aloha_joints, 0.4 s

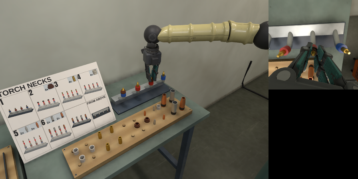R joints 104 17 79 80 105 86 -113, 830 57 109, 0 0 -100, -11 -99 0, 17. Torso joints 560. Camera 55 452 643, 76 -29 -58, -37 -93 -2
[1.824, 0.305, 1.378, 1.393, 1.829, 1.502, -1.971, 0.15, 0.560]

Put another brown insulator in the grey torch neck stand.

[1.822, 0.306, 1.377, 1.395, 1.827, 1.500, -1.970, 0.09, 0.560]
